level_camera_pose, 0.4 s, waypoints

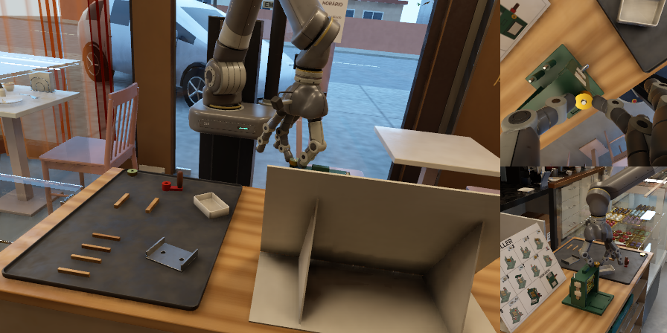R 136 301 791, -1 100 0, -63 -1 78, 22, tips 0 -24 175, 30 95 177, 0 22 178, -30 95 176. Base. Camera 464, 3 39 92, 100 -9 0
R534575448499600500437499578022t500500500i500500500m500500500r500500500 B500500500

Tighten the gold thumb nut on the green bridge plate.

R534575448499600500431499573028t500496500m500504500r500501500
